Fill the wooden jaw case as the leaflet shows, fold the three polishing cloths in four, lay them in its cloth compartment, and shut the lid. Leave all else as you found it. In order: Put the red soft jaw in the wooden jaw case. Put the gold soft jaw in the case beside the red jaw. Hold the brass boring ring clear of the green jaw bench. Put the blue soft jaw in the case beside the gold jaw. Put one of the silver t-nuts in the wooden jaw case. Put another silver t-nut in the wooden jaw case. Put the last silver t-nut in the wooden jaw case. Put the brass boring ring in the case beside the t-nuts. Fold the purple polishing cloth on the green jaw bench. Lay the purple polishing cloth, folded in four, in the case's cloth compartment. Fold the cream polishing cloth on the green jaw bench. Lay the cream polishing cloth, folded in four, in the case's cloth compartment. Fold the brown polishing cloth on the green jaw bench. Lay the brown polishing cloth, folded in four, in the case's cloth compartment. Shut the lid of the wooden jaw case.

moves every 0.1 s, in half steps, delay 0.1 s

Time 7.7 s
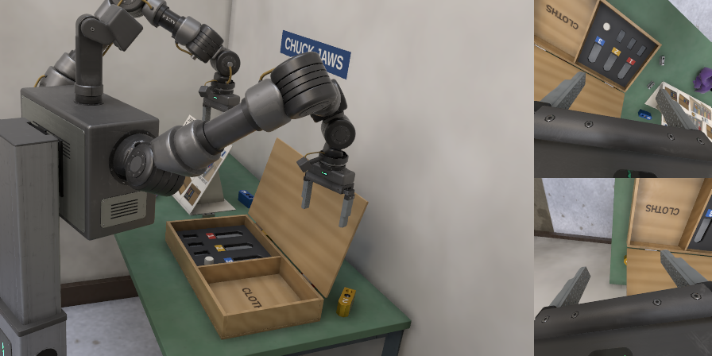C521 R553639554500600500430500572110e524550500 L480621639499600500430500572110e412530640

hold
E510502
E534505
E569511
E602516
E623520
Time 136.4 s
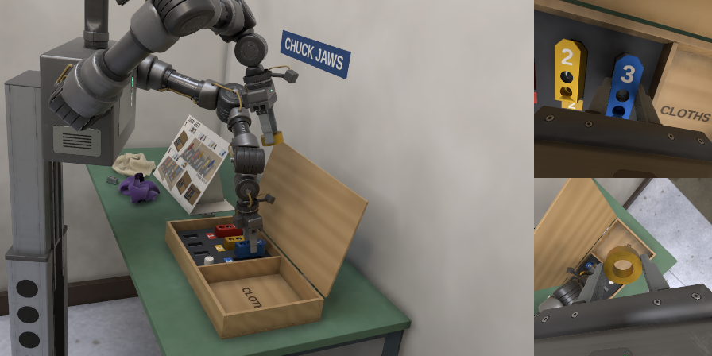C521 R517598569534594494482500402053e463521521 L513705626516598508542500409035e487603669

L500518500
L500518500
L500516500
L498516500
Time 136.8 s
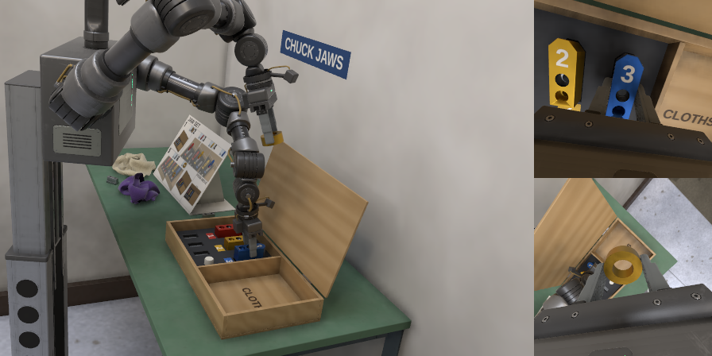C521 R517598569534594494482500402053e463521521 L513709626516598508542500409035e486605669

L498514500
L498514502
L500506500
L500502500
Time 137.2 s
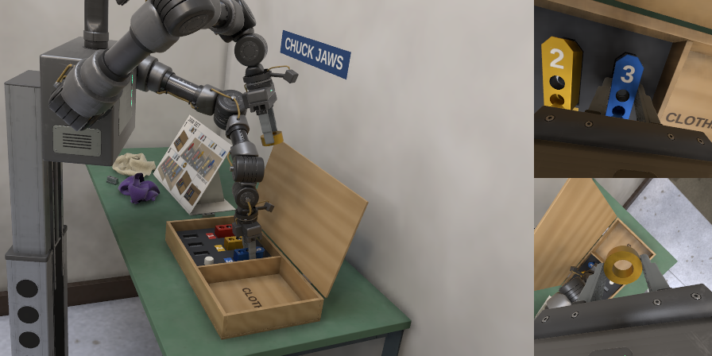C521 R517598569534594494482500402053e463521521 L513712626516598508542500409035e486608668

hold
L498500500
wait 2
L500502500500500498514
hold
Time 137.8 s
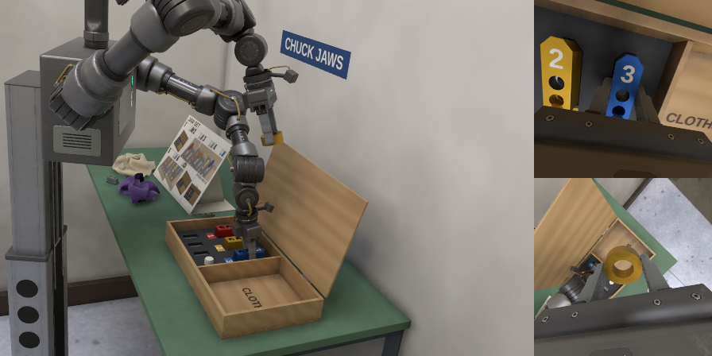C521 R517598569534594494482500402053e463521521 L513712626516598508542500409035e486608668

hold
hold
L500500500500500500500
hold
hold
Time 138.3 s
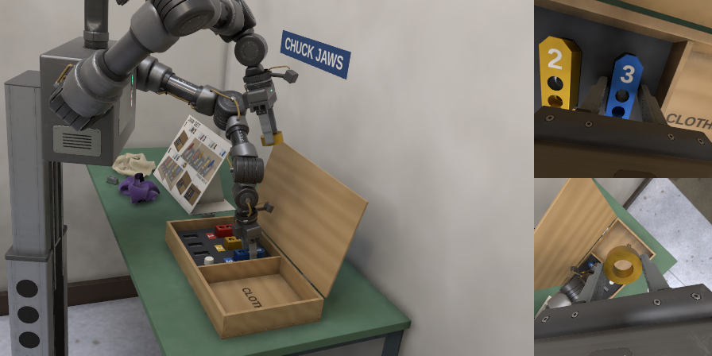C521 R517598569534594494482500402053e463522521 L513712626516598508542500409049e486608668

hold
L498490500
L498482500
L500466500
L500456502
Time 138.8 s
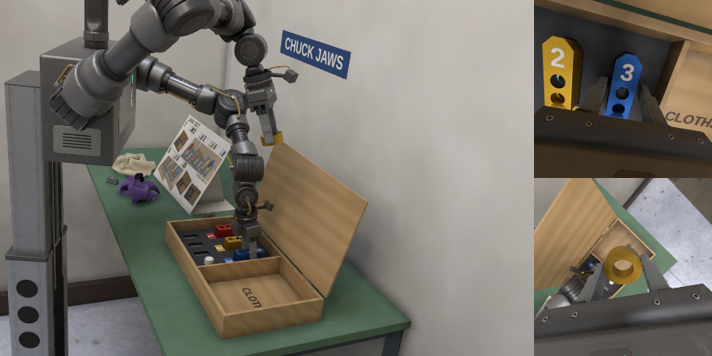C521 R516598569534594494482500402053e463521521 L513710626516598507542500409049e486607668

L498442504500502500500
L496436506500504502500
L491440515500510502500
L485452523500516504500
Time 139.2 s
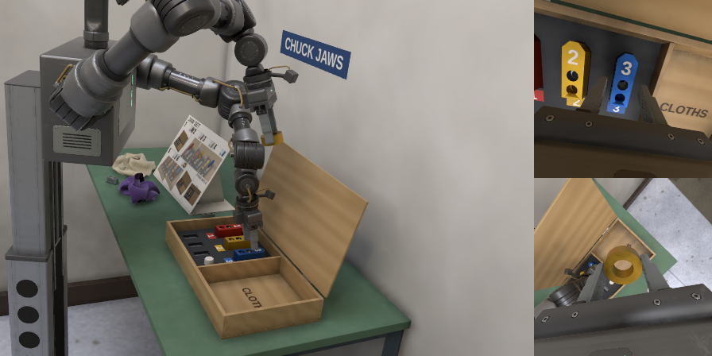C521 R516598569534594494482500402053e463521521 L512700627516598507540500409049e488601671

L476468539500524504500
L469478548502530506500
L465488556502534508500
L463492558502536508500
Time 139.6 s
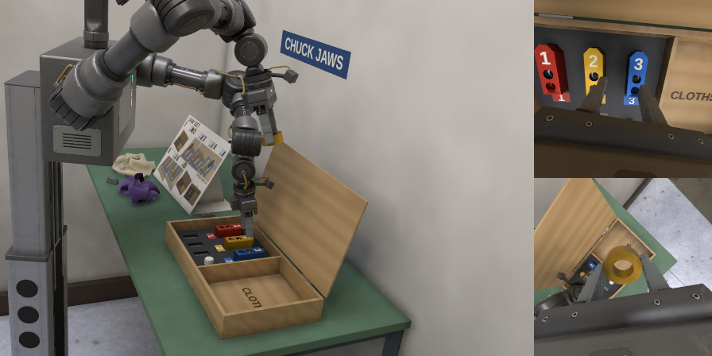C521 R516598569534594494482500402053e463522521 L508694634514599505525501403049e490594680

L460492560500538508500
L460492560500538508500e498478568
L460494560502538508500e496480560
L460494560502538508500e495480558
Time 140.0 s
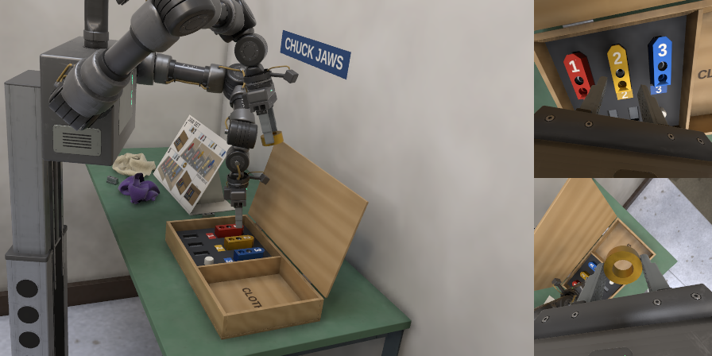C521 R517598569534594494482500402053e464521521 L500692646510600502498502400049e490589695

L460494560502538508500e492486560
L460492562500538508500e490480562
L460492560500538508500e488484563
L460494562502538508500e486486559
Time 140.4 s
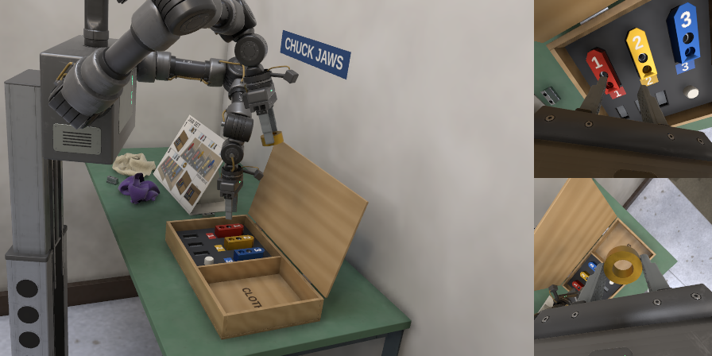C521 R516598569534594494482500402053e464521521 L494691656506600500477502403049e489587704

L462492560502538508500e484488559
L464498562504538508500e487490551
L466502562504538508500e485492547
L470506564506536508500e485494543
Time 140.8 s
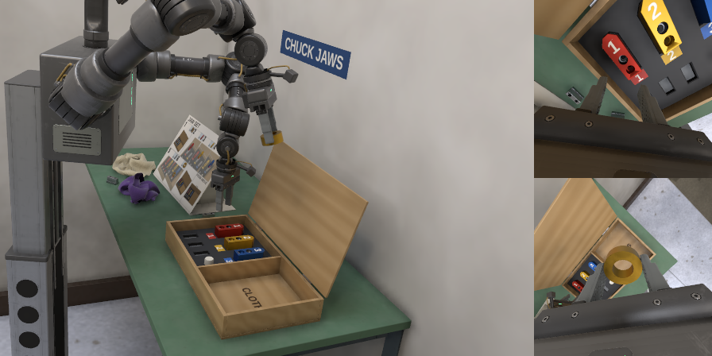C521 R516598569534594494482500402053e464521521 L487690667501600500453501412049e486585715

L472510564507536510500e483512547
Re498502502 L474510565509536511500e483518543
L474514567510538509500
L478514567510538509500e484516533
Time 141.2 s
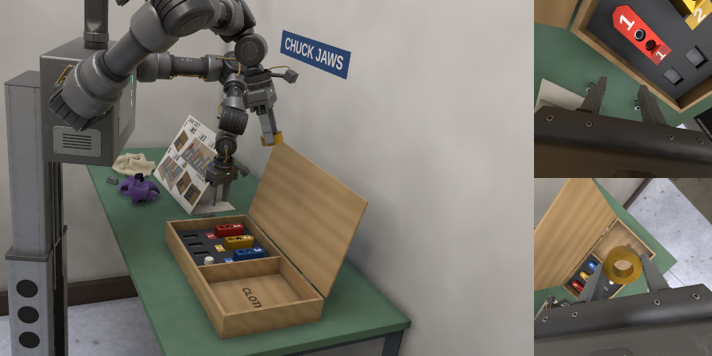C521 R516598569534594494482500402053e463522521 L481692680495600506432501427049e482586725

L478516567510536509500e482522535
L478516567512536509500e482524535
L478518563510534507500e484518527
L480522559510532507500e489514519
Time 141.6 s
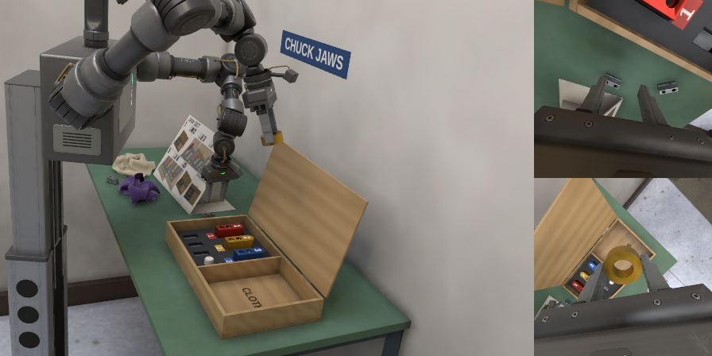C521 R516598569534594494482500402053e464521521 L478695691492599513418501443049e480589730

L483528553508524506500
L487534543506518504500e487530517
L492540532504510502500e483544523
L495540522502506502500
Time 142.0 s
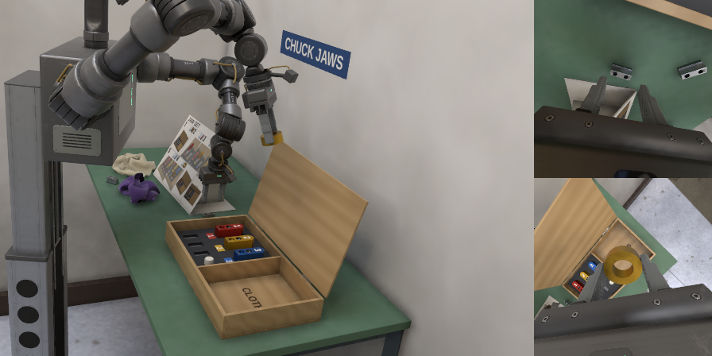C521 R516598569534594494482500402053e464522521 L475701700491598518410500456049e477593734

L497532514
L500520508
L500510504
hold
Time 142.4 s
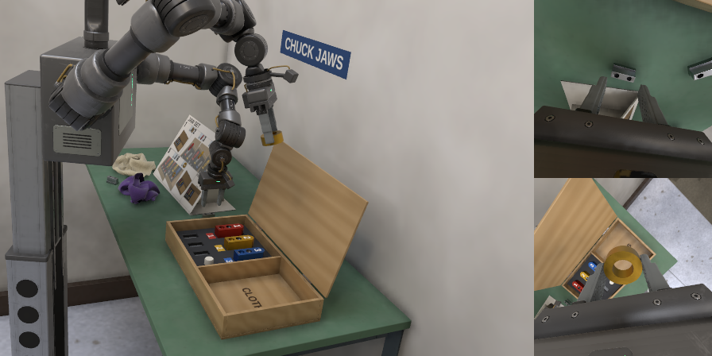C521 R517598569534594494482500402053e464522521 L475706703491598519409499458049e475599736

hold
hold
L498504500500502498510
L498508502500504498500
L496514504500506498500
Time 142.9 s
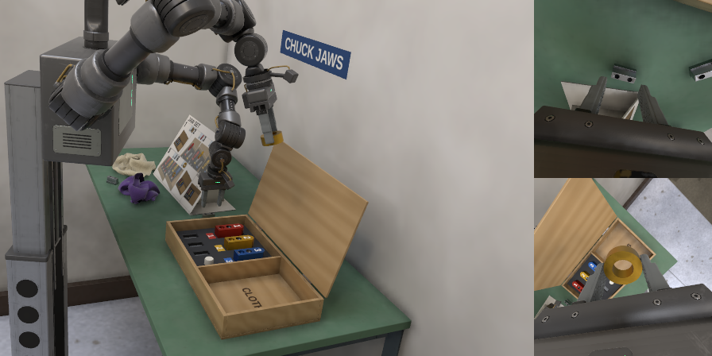C521 R516598569534594494482500402053e464522521 L475707703491598519409500458057e475600736

L494520506500508500500
L494530506e490532503
L496536506500506500500e486542505
L496538508e484542507
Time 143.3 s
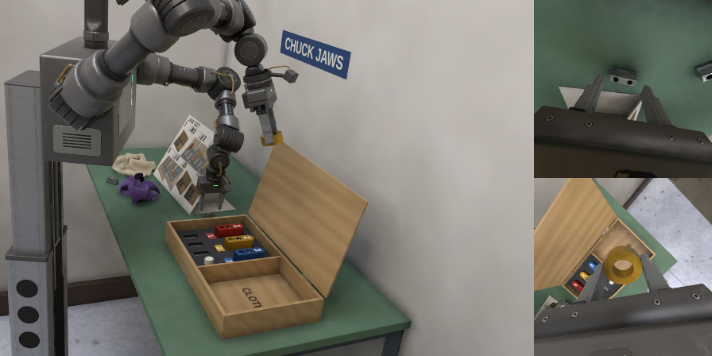C521 R516598569534594494482500402053e464522521 L474711704492598519408500462059e474603737

L498536508
L498528506
L498518504
L498508502
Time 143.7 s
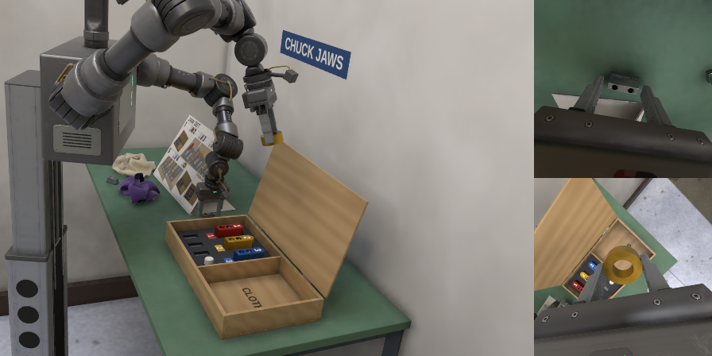C521 R516598569534594494482500402053e464521521 L473717705492598519407500463059e472609737

hold
hold
L500500500500500500460
L500500500500500500460
L500500500500500500460
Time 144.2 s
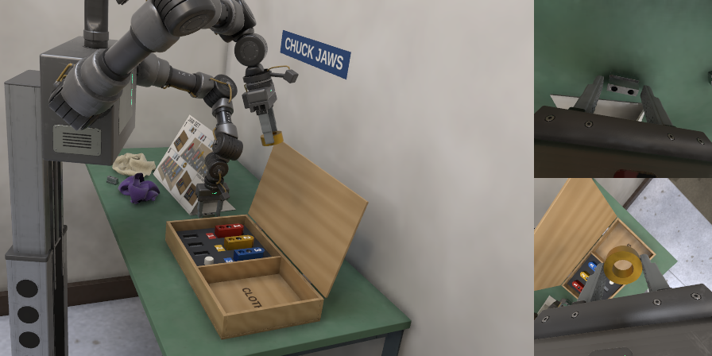C521 R516598569534594494482500402053e464521521 L473718705493598519407500463058e472610738

L498500500500500500460
L498500500500500500490
L498500500500500500490
L500500500500500500490
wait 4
L500494500
L500488498
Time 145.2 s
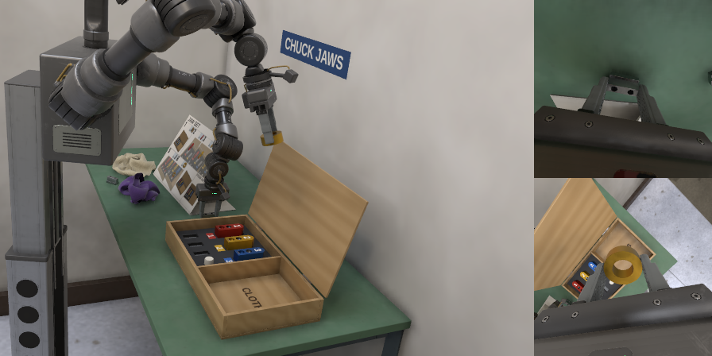C521 R516598569534594494482500402053e464521521 L473718705493598519407500463045e472610737

L500478496
L500470494
L503458490
L501448486
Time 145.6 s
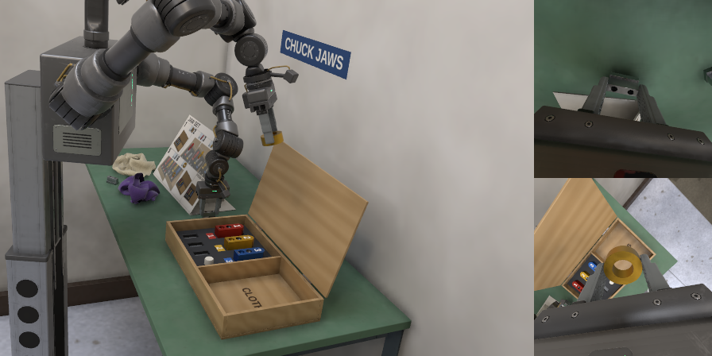C521 R517598569534594494482500402053e464521521 L473714705493598519407500463045e473607738

L497444476500498500500
L494442466
L489444451500496500500
L486444437500496500500e539456446
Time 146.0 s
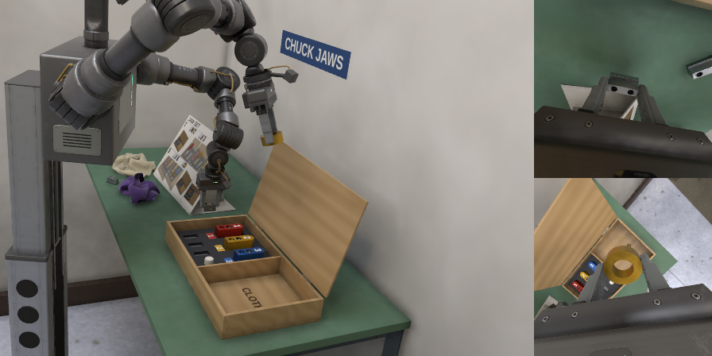C521 R516598569534594494482500402053e464521521 L473705701493598519407500462045e474602737

L482450425500494500500e547454423
L483456415502494500500e547464413
L485468407e544472404
L490478403500496502500e538474392
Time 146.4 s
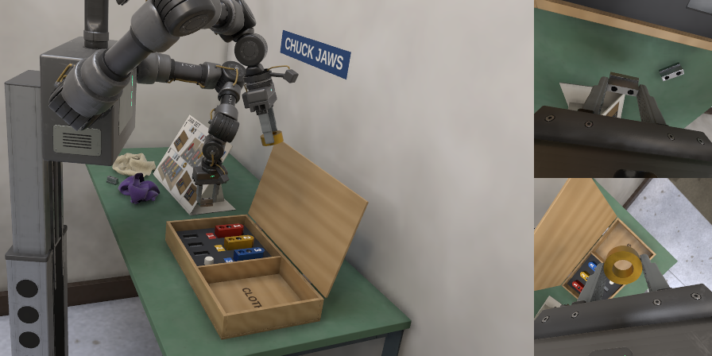C521 R516598569534594494482500402053e464521521 L470696688493598519409501459045e482595724

L496488402e533480390
L502494396e526488395
L506500394
L506500394
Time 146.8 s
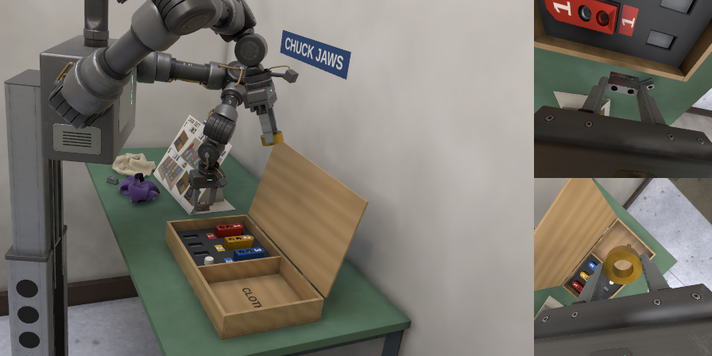C521 R516598569534594494482500402053e464522521 L470693667491598519409500458045e489592699

L506500398
L506504398
L510508404
L511510413
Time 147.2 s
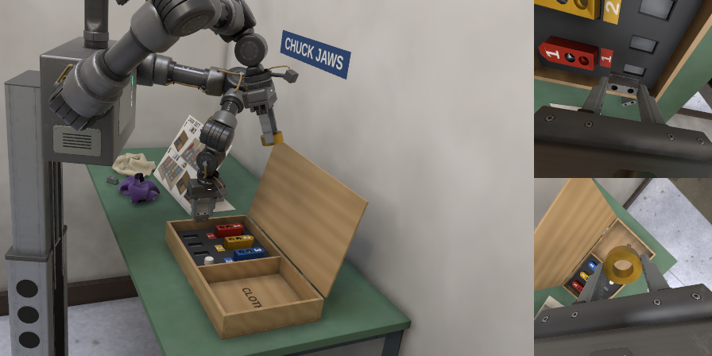C521 R516598569534594494482500402053e464522521 L471693650491598519409500458045e490593686

L513514423
L512516433
L511522445
L510524459
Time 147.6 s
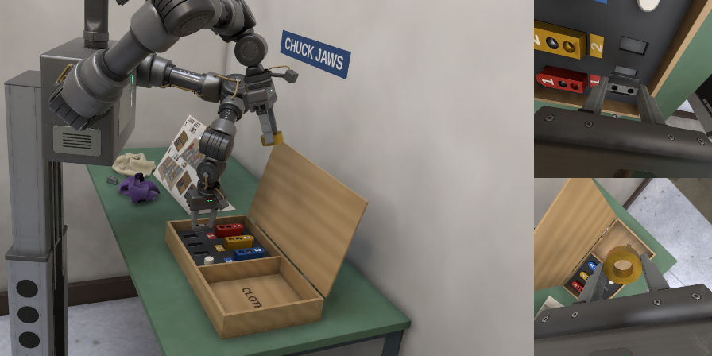C521 R517598569534594494482500402053e464522521 L473696635491598519409500458045e489596672

L508528470
L507528480
L503526490
L500522496
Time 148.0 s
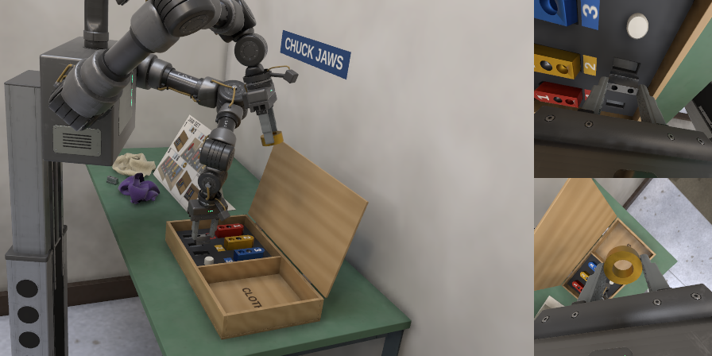C521 R516598569534594494482500402053e464522521 L475701628491598519409500458045e487600665

L500516498
L500510500
hold
hold
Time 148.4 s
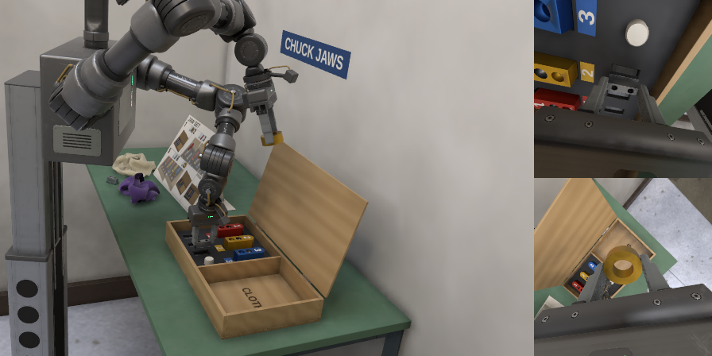C521 R516598569534594494482500402053e464522521 L475705628491598519409500458045e486603664

hold
L498502500
L498506500
L498512500
L498516500
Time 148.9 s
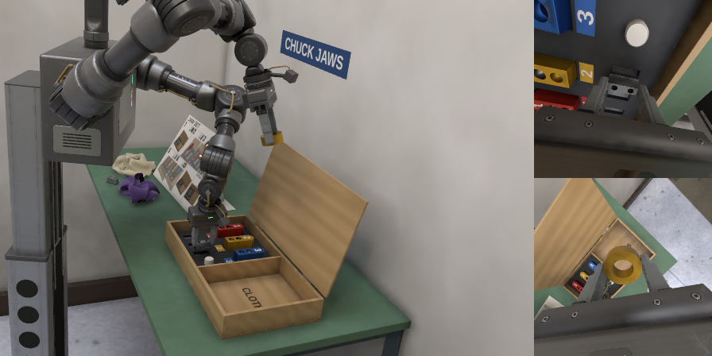C521 R516598569534594494482500402053e464522521 L475705628491598519409500458045e486603664

L498516500
L500516500
L500514500
L500514500
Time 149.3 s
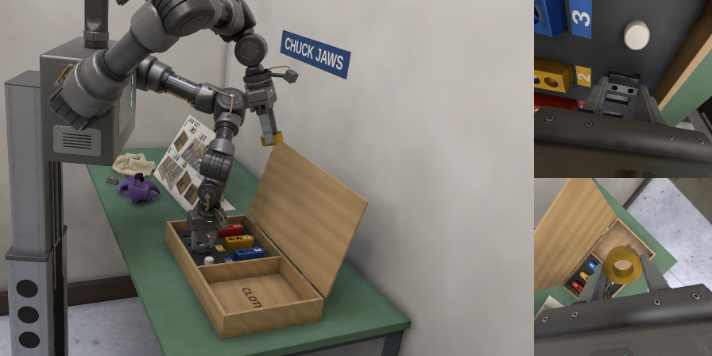C521 R516598569534594494482500402053e464522521 L475709628491598519409500458045e485606664

L498512502
L500510502
L500508502
L500506502
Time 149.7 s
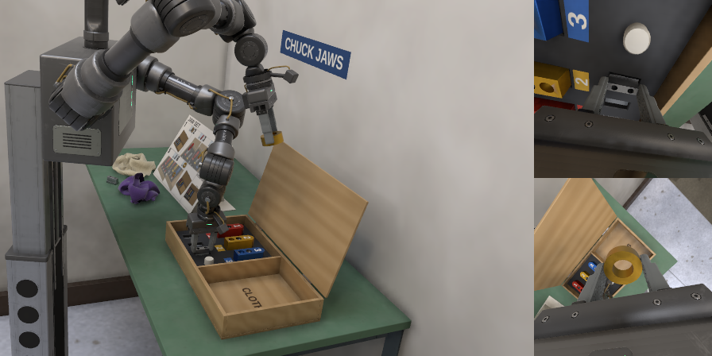C521 R517598569534594494482500402053e464522521 L475711628492598519409500458045e485607663

L498504502
hold
hold
L498504502500500500513
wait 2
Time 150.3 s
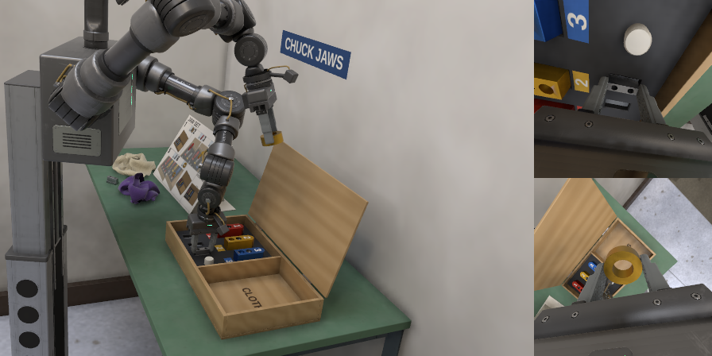C521 R516598569534594494482500402053e464522521 L475711628491598519409500458045e485608663

hold
hold
hold
L498492500
L498482500
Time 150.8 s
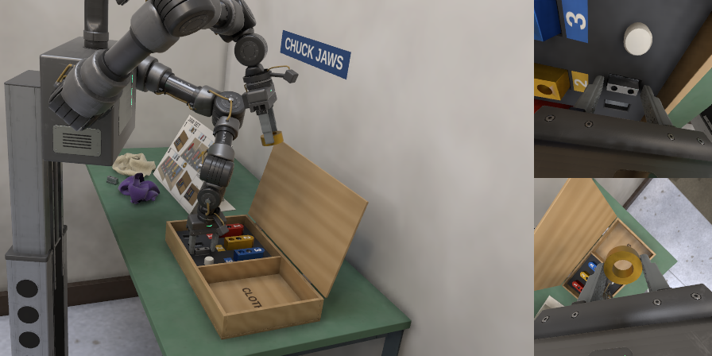C521 R516598569534594494482500402053e464522521 L475712628491598519409500458058e485608664

L500466500
L500452502
L498440504500498498500
L493436510500496498500
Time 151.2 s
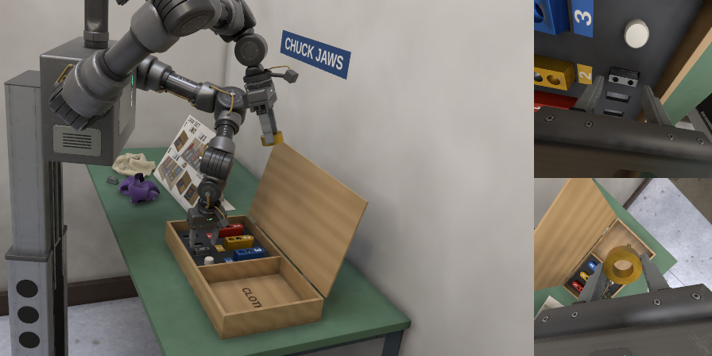C521 R517598569534594494482500402053e464522521 L475705628492598519409500458058e486604664

L484444525498490498500e514456535
L475456545496484498500
L466474566494478496500
L457486582492472496500e511490587
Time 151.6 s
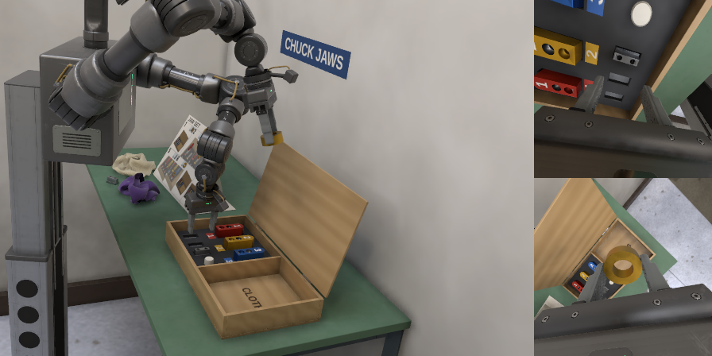C521 R516598569534594494482500402053e464521521 L472696633492598517413501451058e488597670

L453496591492468496500e508492599
L448500595492466494500
L448500597492466494500
L446500595490466493500
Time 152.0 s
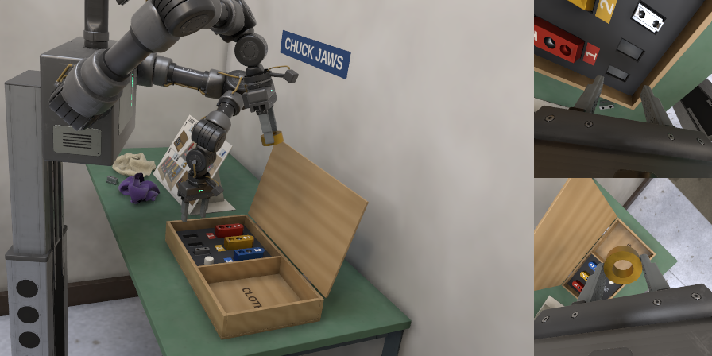C521 R517598569534594494482500402053e464522521 L462695652494599510426502433058e490596693

L450502593490466493500
L451508589492468494500
L455516579494470496500
L460524568496474496500
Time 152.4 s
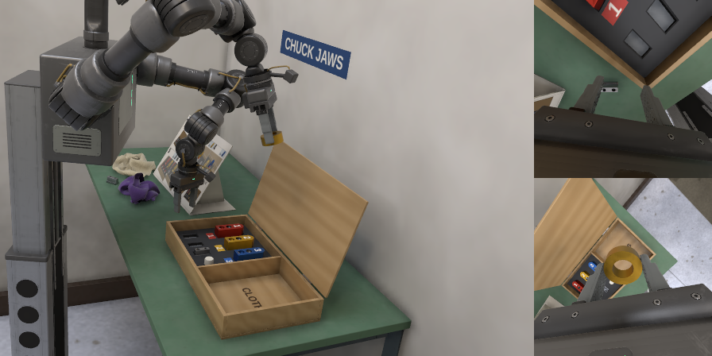C521 R516598569534594494482500402053e464522521 L454696667497600504440501420058e487599708

L467534554496478496500
L469542542496482496500
L476542533498484496500e473542543
L480538527498486498500
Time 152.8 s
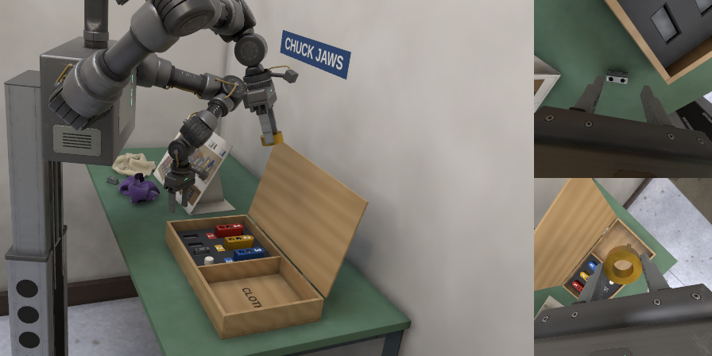C521 R516598569534594494482500402053e464522521 L447703677499600501453500412058e480609723

L487528517500490498500
L489520511500494498500e480530525
L494510506
hold
